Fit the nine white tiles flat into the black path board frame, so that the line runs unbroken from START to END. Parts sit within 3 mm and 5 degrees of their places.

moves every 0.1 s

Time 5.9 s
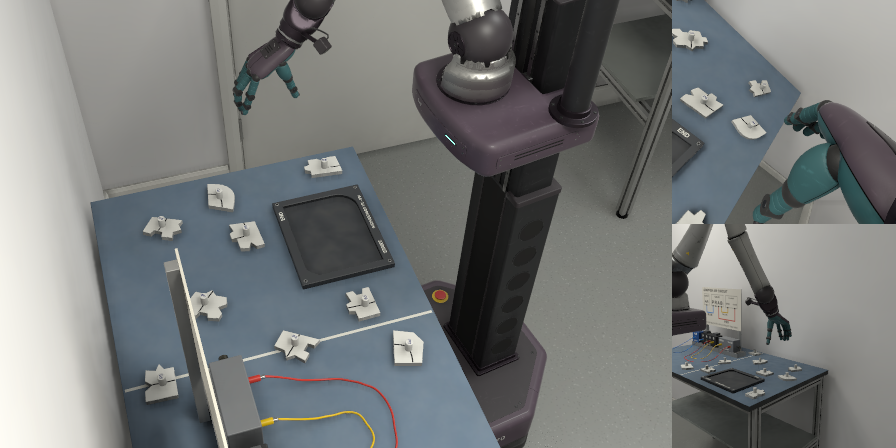C548 R463793594500600500410500456096t515488623i521606624m504606625r487607622l472604602e532667617

R501499500
Rm500498500
Ri498500500m500481499r500489501l500498501
Ri496500500m500456485r500458494l502476507
Ri495500500m502445462r502437467l506446496
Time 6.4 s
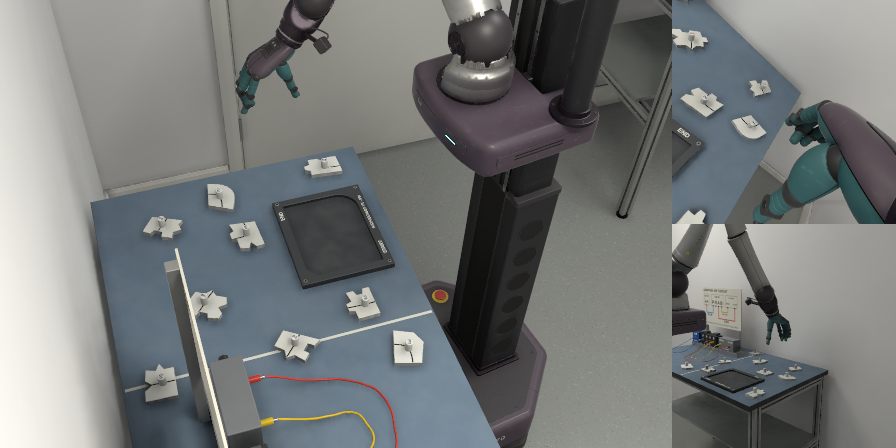C548 R463793594500600500410500456085t515488623i518605624m504571617r487576620l473588608e532667617

Rm502460457r503450448l507440468
Ri498500500m502483470l505463455
R501500499l501490465
Rm500499494l500500486
Rt500501500i500499500m500500495r500501495l500501494
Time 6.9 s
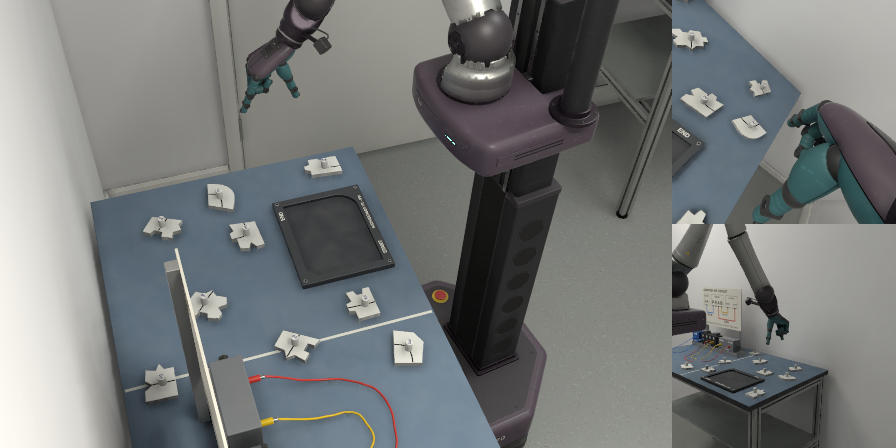C548 R463793594500600500410500456071t515488623i515605624m506543577r490539570l478538562e532667617

R499501494499499500500t500512501i500489501
R496503485497499499500t500515501i500487501
R490507468494497497500t500515501i500485501
R484511451491496495500t500513500i500486500
R480514438489495494500t500514500i500487500
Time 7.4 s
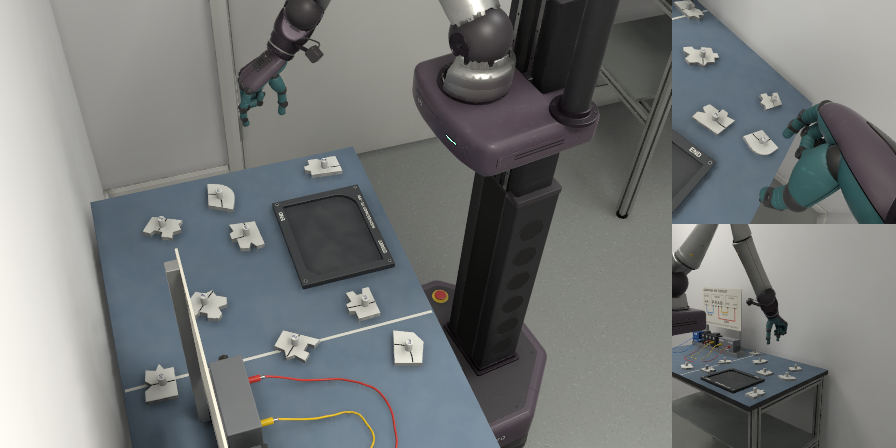C548 R459796582504600492412500452040t515508624i515584625m506543574r490540566l479539560e526669616

R477515432488494494500t500513500i500488500
R478516430488494494500t500511500i500488500
R478516429489494494500t500509500i500495500
R478515429490494494500t500501500i500495500
R478515429492494495500t500502500e456523462
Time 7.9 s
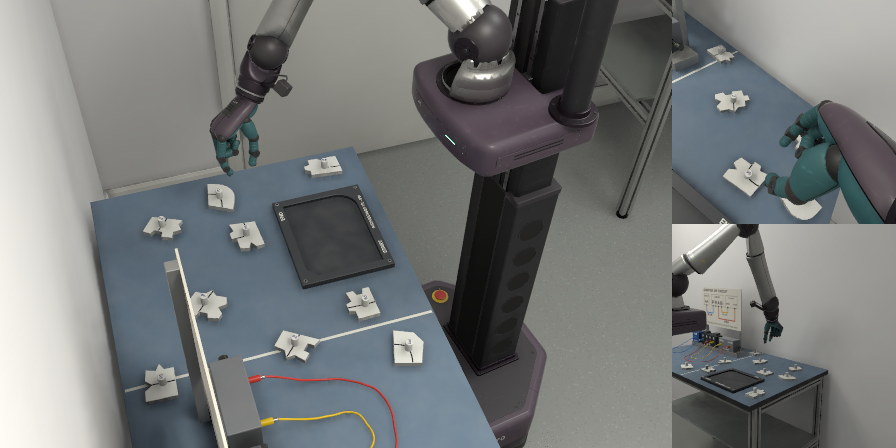C548 R450803551515596477417500445021t515521625i516571625m506543574r490540566l479539560e506679606

R478515428493494496500t500504499i500494499e459524459
R478516428494494496500t501519495i502482495m500500498r500500497l500500498e462525457
R478515428495494497500t500507499i500493499m500501500r500500499l500500499e466526454
R478515429497494498500t500496501i499506501m500500501r500500501l500500501
R479515428498494500500i498511503
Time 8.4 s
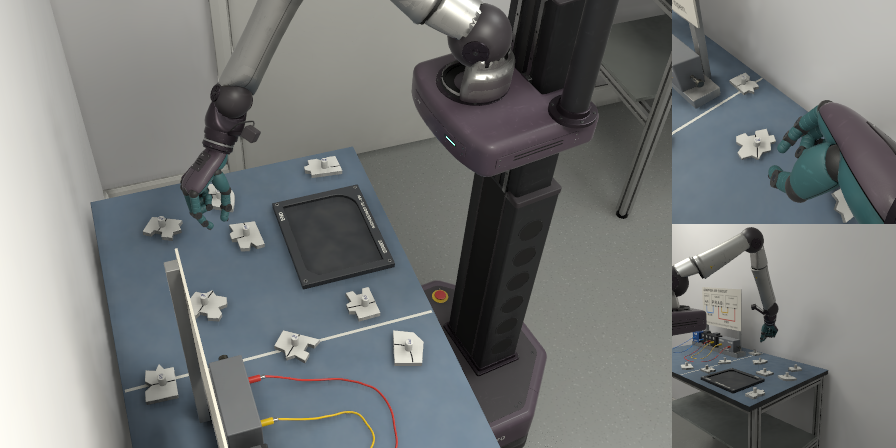C548 R440810520523593472422501437012t515528624i516566625m506544574r490540566l478539559e490689586

R479515428500494501500r500500501
R479515428501494502500
R479515428502494502500
R479515427503494503500
R479515427504494504500
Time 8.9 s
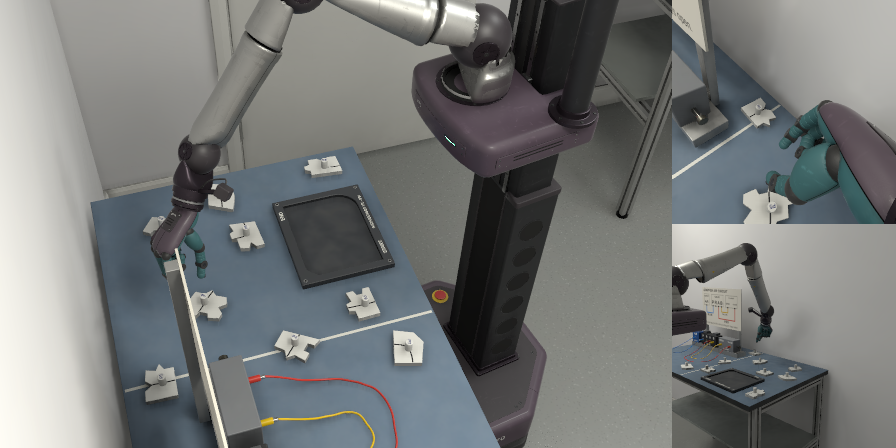C548 R431817489524594477429501430018t515524624i515569626m506543574r490540566l478539560e483701558

R480515427504494506500
R479516428505494506500
R481518432505495507500
R482522437505495507500
R487523452503496506500
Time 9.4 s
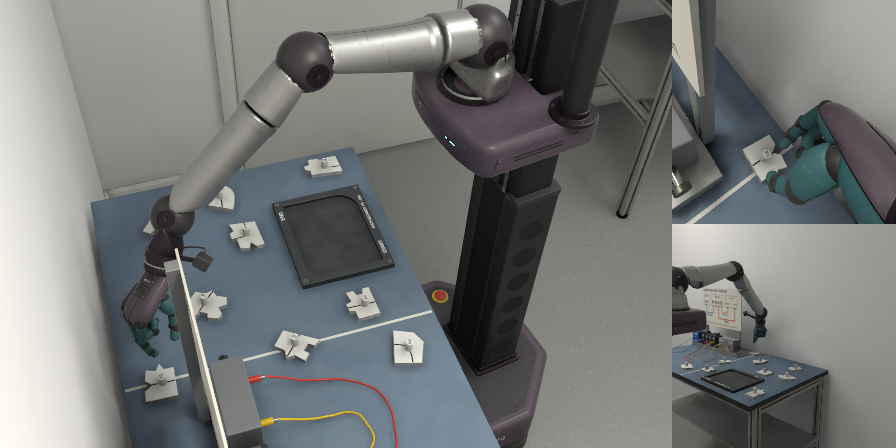C548 R422826459518597485435501424018t515524624i515569626m506543574r490540566l478539560e487719529

R493522471
R497516488
R499509498500500501500
hold
hold
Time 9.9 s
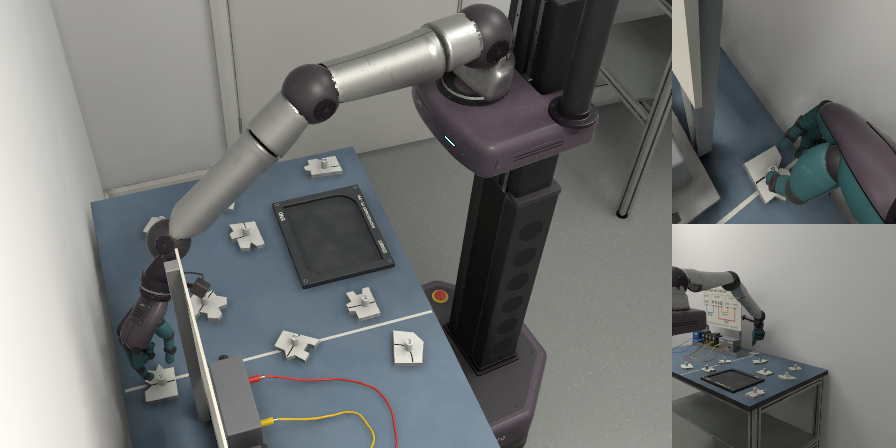C548 R421831454516598487436500423018t515524624i515569626m506543574r490540566l478539560e489731523

hold
R500499502
hold
R500502503t500501500i500498500
R499514505t500505500i500494499m500500498r500500498l501500498
R498526507t500501500i500499500m500501500r500500499l501500500
R498531507t500504499i500495499m500500499l500500499
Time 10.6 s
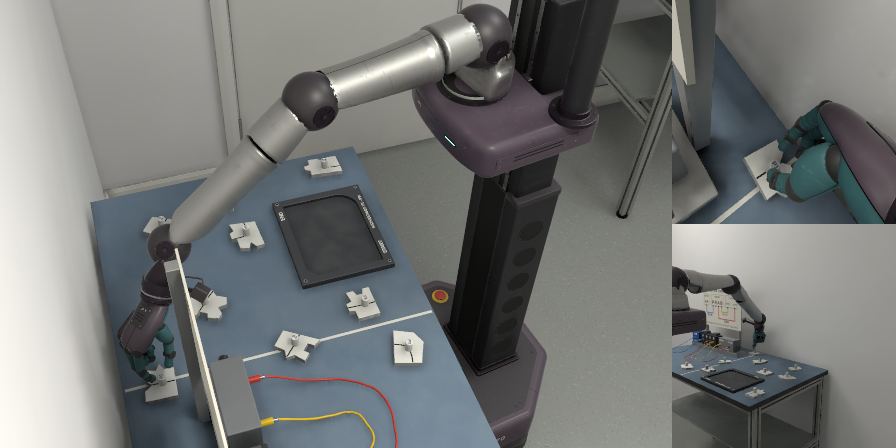C548 R420837455516598487436500423014t515526624i515566625m506544574r490540565l479539559e489735523

R499525505t500499500i500499500m500500501r500500501l500500501
R500515503t500504499i500495499m500500499r500500499l500500499
Rt500505499i501495499m500500497r500500497l500500497
Rt500500501i500502501m500500501r500500501l500500501
Rr500500502l500500502
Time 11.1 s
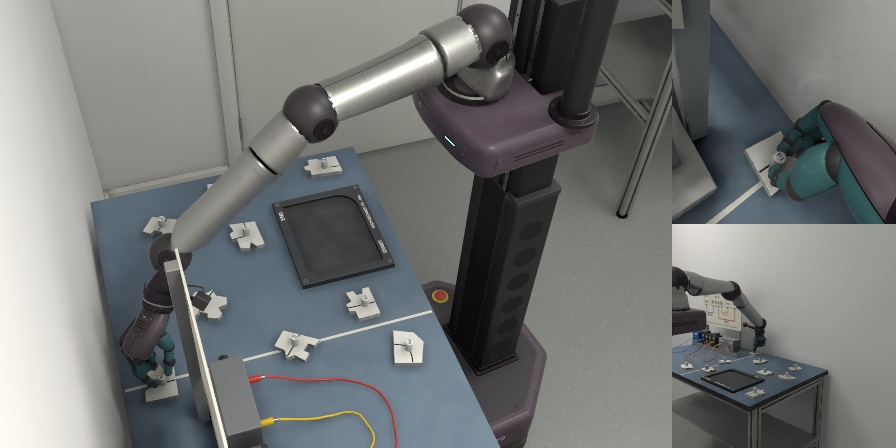C548 R420842456516598487436500423009t515529624i516564625m506543573r490540565l479539559e489742524

Ri499504501r500500502l500500502
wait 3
R502498502
R502498503
hold
R501498502
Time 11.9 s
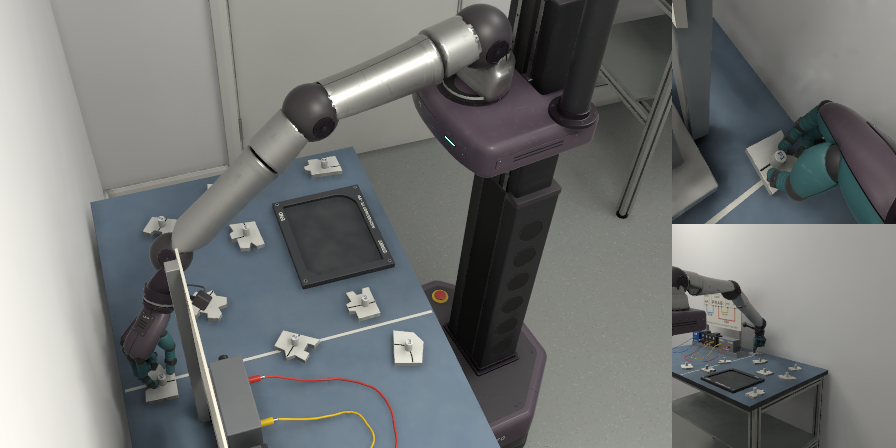C548 R420842456516598487436500423012t515528625i515566626m506543574r490540566l478539560e489742524

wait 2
Rt500502500i501501500
Rt500505499i502497499
Rt500506499
Rt500506499i501496499
Rt500505499i501497499
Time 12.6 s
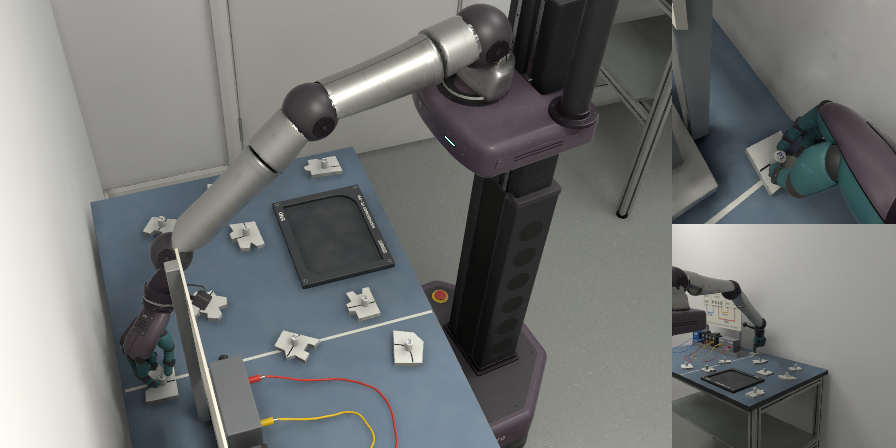C548 R420842456516598487436500423005t515533624i517563625m506543574r490540566l478539560e489741524

Rt501505499i501497499
Rt501505499i501497499
Rt500506499i501497499
Rt499506498
Rt499506498
Rt500506498
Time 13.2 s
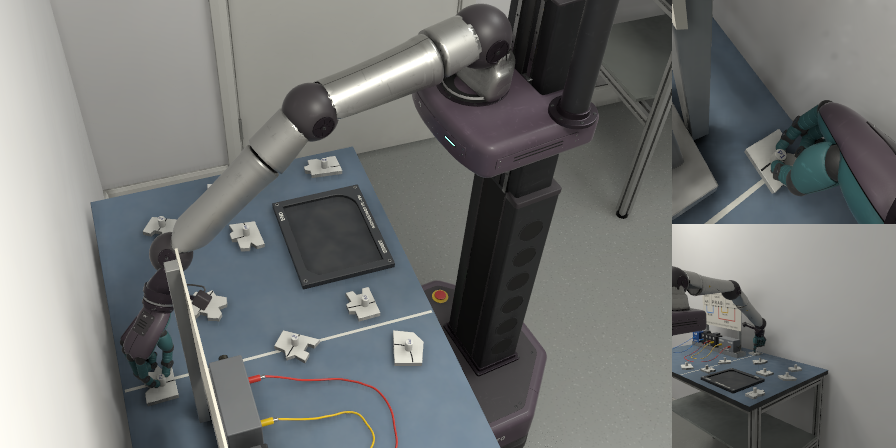C548 R420842456516598487436500423001t515537623i519563625m506543574r490540566l478539560e489741524

hold
hold
R501496502
R501490502e502493497
R501481501e502485497
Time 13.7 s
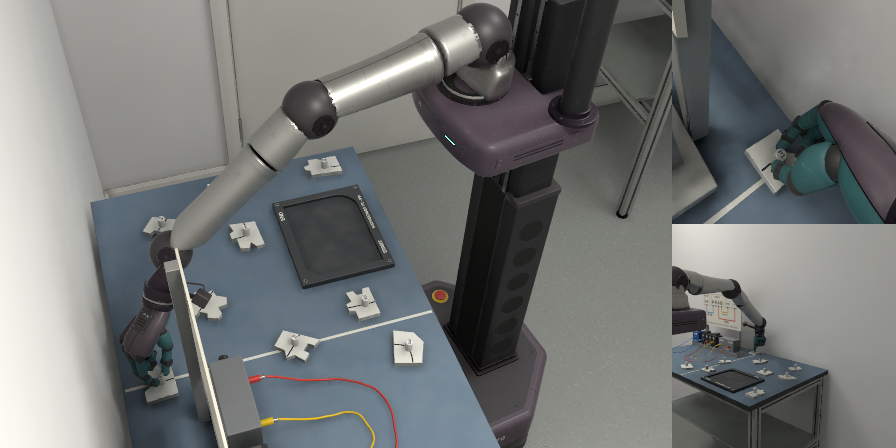C548 R420840456516598487436500423001t515538623i519563625m506543574r490540566l478539560e489740524

R501473501e502477498
R501469501e501472499
R501473502e501476499
R501476502e501479499
R501480501e501484500
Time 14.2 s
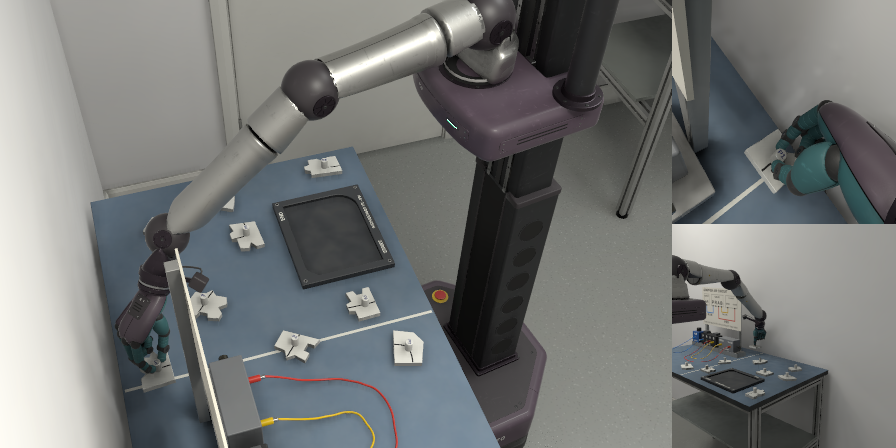C548 R420829456516598487436500423001t515538623i519563625m506543574r490540566l478539560e489729523

R501487501e501492500
hold
hold
hold
hold
hold
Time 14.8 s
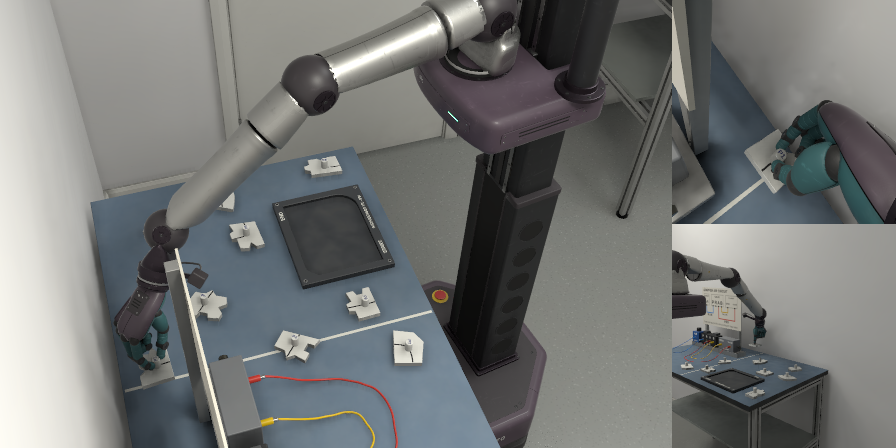C548 R420827456516598487436500423001t515538623i519563625m506543574r490540566l478539560e489726524

Re498502505
Re496503508
Re494504511
Re494504512
Re494505511
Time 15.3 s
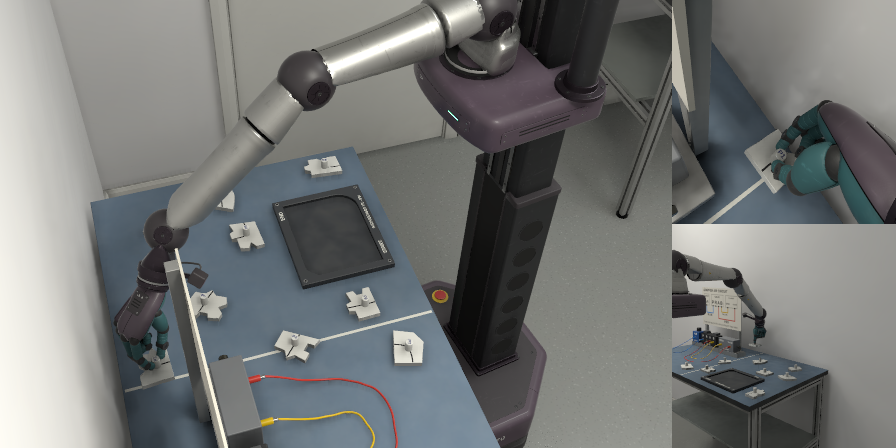C548 R420827456516598487436500423001t515538623i519563625m506543574r490540566l478539560e487727527

R502497503e495499513
R506491507500500501500e494483512
R513486515501500502500e490467516
R524485527503500503500
R534487538504500504500
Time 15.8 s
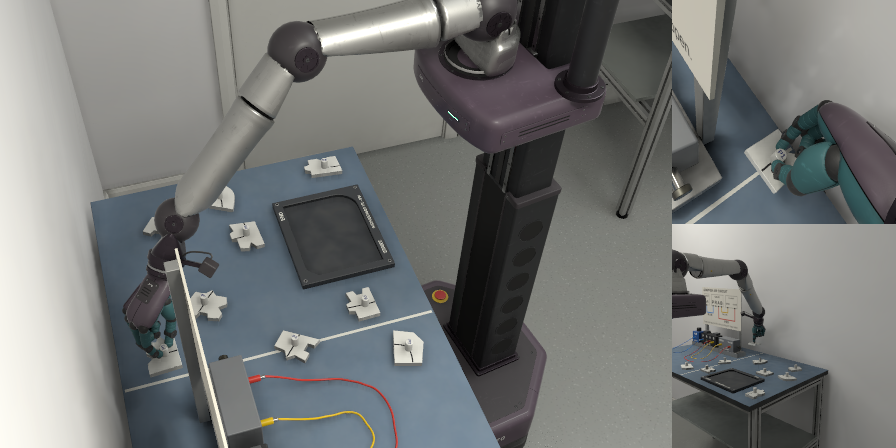C548 R425824462513598489436500423001t515538623i519563625m506543574r490540566l478539560e483717534

R543490547505500505500
R549493552505499506500
R554495553505499505500
R557495552504500505500
R560495549503500504500
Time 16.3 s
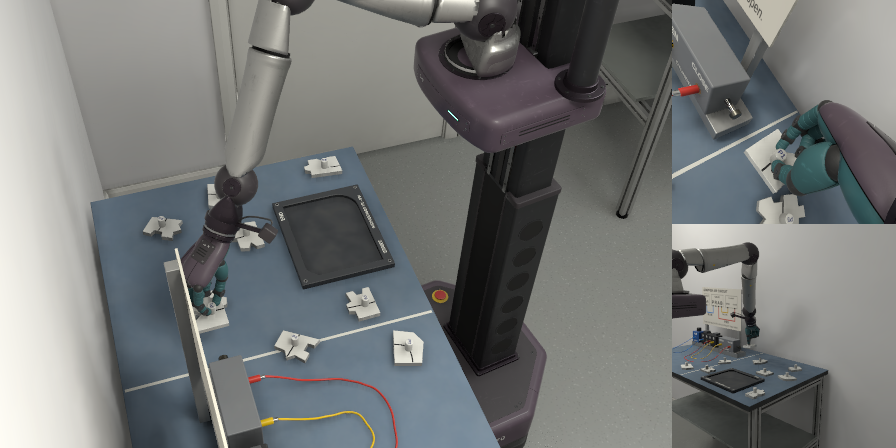C548 R445821484504600495436499423001t515538623i519563625m506543574r490540566l478539560e479699555

R562496547502500503500
R564496544
R564497543501501501500
R564498543500501500500e503503545
R563499543499502499500e504509548
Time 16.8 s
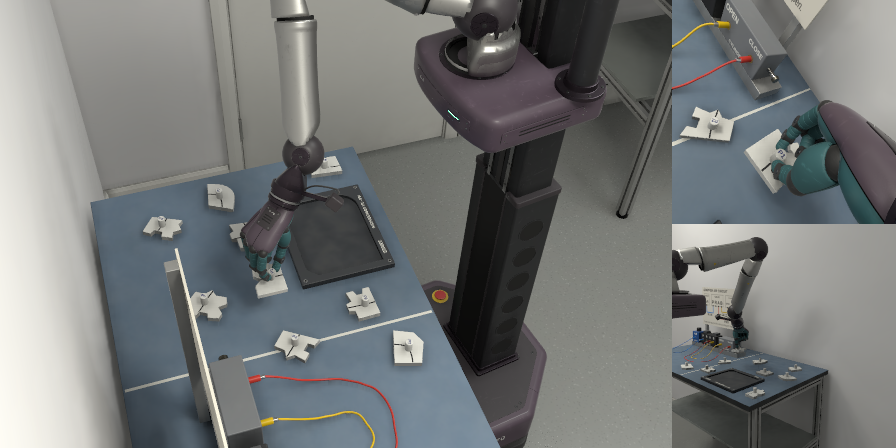C548 R472820503502600496435498424001t515538623i519563625m506543574r490540566l478539560e479696576

R562501545498501498500e506515553
R561502546497501497500e509519556
R559504548496501496500e514523560
R559505549496501495500e520525564
R558508549495501494500e528529568
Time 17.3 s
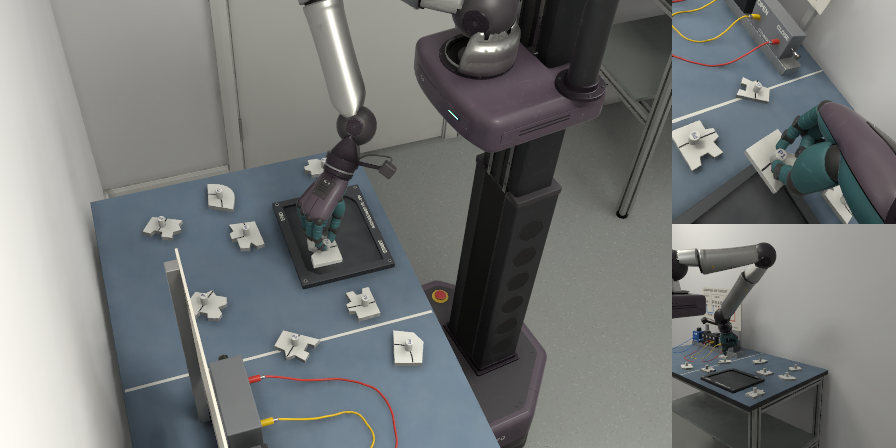C548 R497821524506599491434498425001t515538623i519563625m506543574r490540566l478539560e483705601

R557512547494501494500e536533571
R550522541494501494500e539540563
R541532533495501495500
R527535521
R514530511
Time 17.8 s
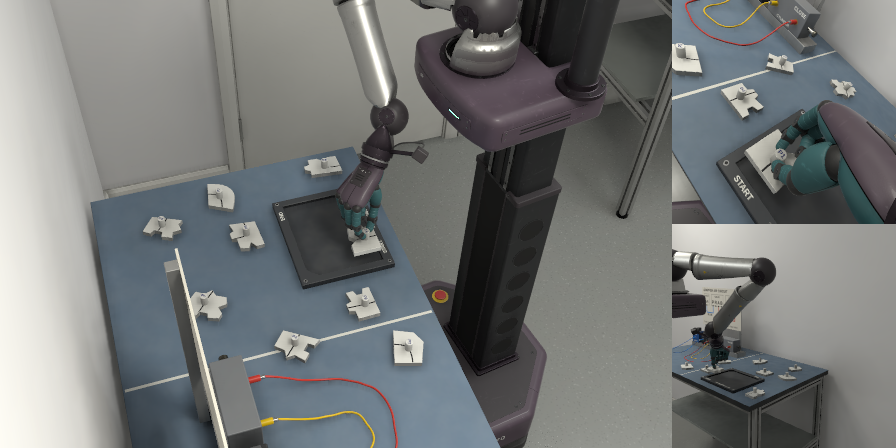C548 R515832538513598484432497427001t515538623i519563625m506543574r490540566l478539560e498722627

R505519503
hold
R500503500
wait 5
R500500499
hold
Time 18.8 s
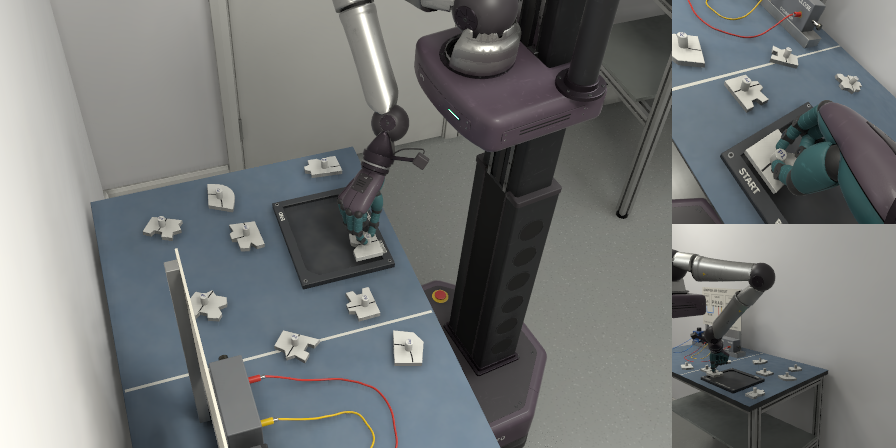C548 R516836539513598484432497426001t515538623i519563625m506543574r490540566l478539560e499726627

hold
R501500499
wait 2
R501501500
R501503501499500500500
R502505501e507507507
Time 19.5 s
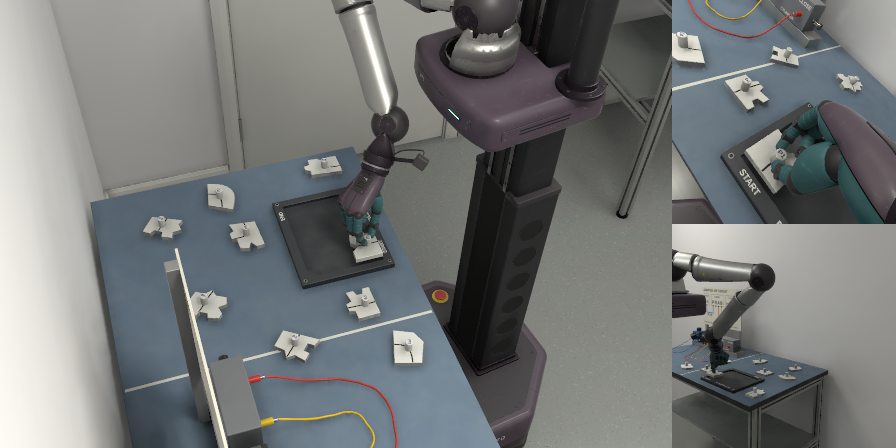C548 R516837539513598484432497426001t515538623i519563625m506543574r490540566l478539560e499727627

R501506501
R501506500
R500507500
R501507500
R501507500
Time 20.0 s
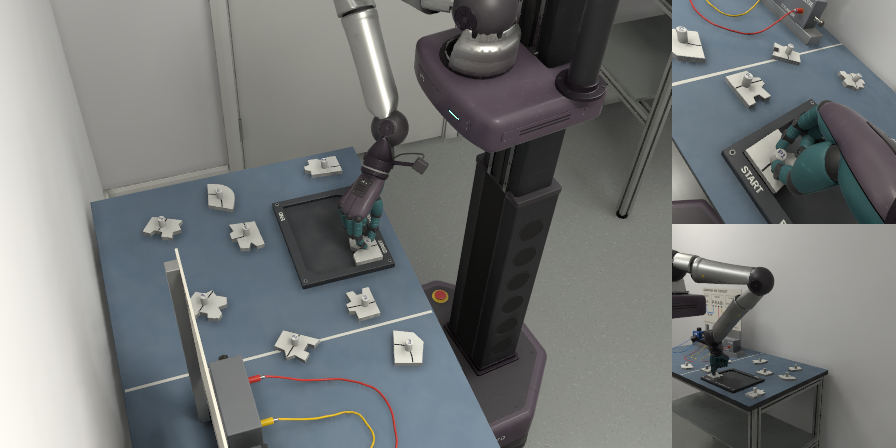C548 R516840539513598483432497426001t515538623i519563625m506543574r490540566l478539560e501730629

R501505500
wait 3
Rt500502499i500498499
R501499500t500499500i500499500
Rt500498500i500502500
R501496500t500496500i500504500
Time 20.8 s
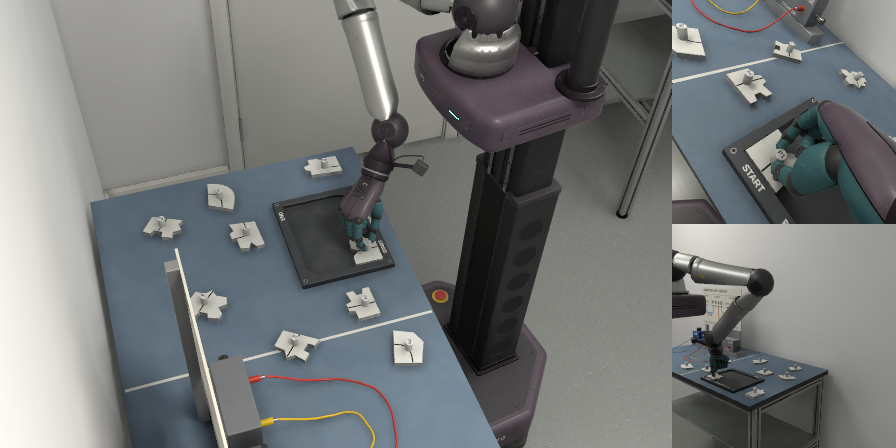C548 R516841539513598483432497426003t514536623i519565625m506543574r490540566l478539560e501731628

R500488499500501500500t500496500i500504500
R498478496501502499500t500492501
R489469482506508496500t500492501i498501501
R479466466511515493500t500493501i497501501e447461432
R471473450515522490500
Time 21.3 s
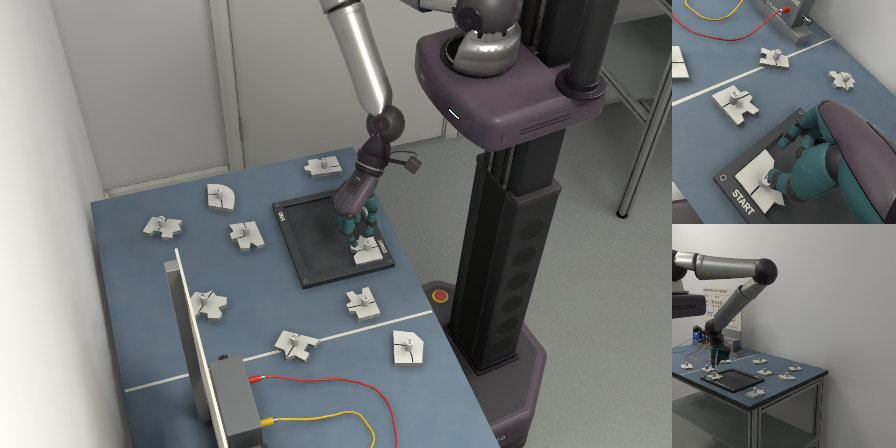C548 R511830532517598489424506435015t514526624i516569626m506543574r490540566l478539560e492721619

R468483442516525489500t501497501e451470399
R466492437514527490500t501498500
R466496436511528493500i500501500
R466497436508529498500i499501500e486503422
R466498437506529504500e492513430
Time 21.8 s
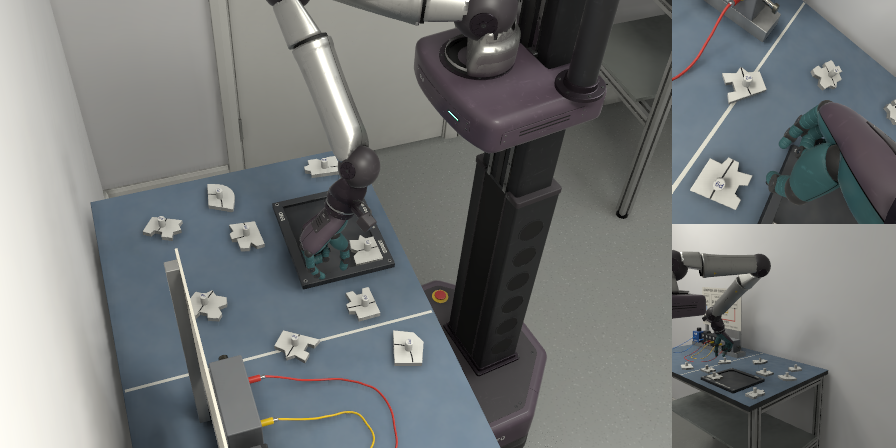C548 R496827505525597497407523473018t515524624i515570626m506543574r490540566l478539560e477713579

R467500438505529509500e497521429
R468503440505529514500e503525426
R471508444505527516500e509529426
R476515451505523516500e515533429
R484520467504516512500e515530447
